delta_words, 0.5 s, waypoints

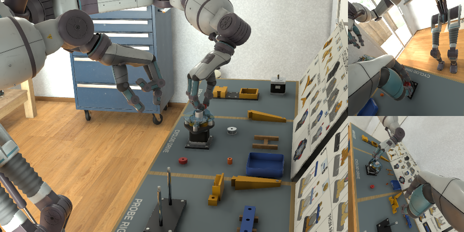R -80 433 1179, 29 95 -13, 85 -20 48, 11, tips 22 36 153, 23 81 155, 9 54 92. L 70 579 1547, -1 100 -1, 78 1 63, 15, tips 27 -40 153, 34 -76 154, 8 -74 154. Base. Camera 691, -1 37 93, 100 4 0

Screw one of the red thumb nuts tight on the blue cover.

R left 1 open 1t500499500i500500500m499500500 L away 1 ccw 7 open 9t500505500i500494500m500493500 B500500500
